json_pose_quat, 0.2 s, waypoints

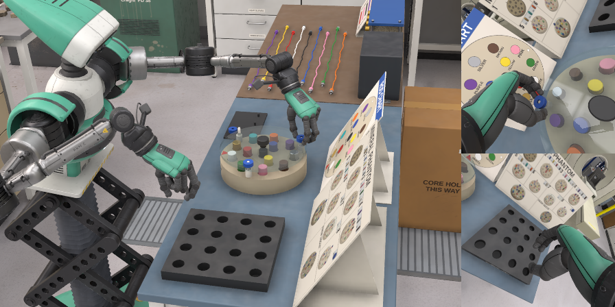R 433 -342 181, 0 0 -100, 100 1 0, 31, tips 15 24 124, 23 70 125, 6 70 125, -10 40 66, -22 39 59. L 669 95 96, -1 1 -100, -78 62 1, 29, tips 15 -25 124, 24 -69 125, 6 -69 125, -10 -41 57, -22 -40 52. Base. Camera 850 -1539 1039, -20 83 -52, 98 20 -5
{"right": {"position": [0.433, -0.342, 0.181], "rotation": [0.001, 0.702, 0.712, -0.002], "gripper": 0.031, "thumb": [0.015, 0.024, 0.124], "index": [0.023, 0.070, 0.125], "middle": [0.006, 0.070, 0.125], "ring": [-0.010, 0.040, 0.066], "little": [-0.022, 0.039, 0.059]}, "left": {"position": [0.669, 0.095, 0.096], "rotation": [0.001, 0.433, -0.901, -0.006], "gripper": 0.029, "thumb": [0.015, -0.025, 0.124], "index": [0.024, -0.069, 0.125], "middle": [0.006, -0.069, 0.125], "ring": [-0.010, -0.041, 0.057], "little": [-0.022, -0.040, 0.052]}, "base": [0.000, 0.000, 0.000]}

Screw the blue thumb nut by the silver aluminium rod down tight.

{"right": {"gripper": 0.030, "index": [0.023, 0.069, 0.125]}, "left": {"rotation": [0.000, 0.645, -0.764, 0.000], "gripper": 0.031, "middle": [0.006, -0.070, 0.125], "ring": [-0.010, -0.042, 0.062], "little": [-0.022, -0.040, 0.055]}}
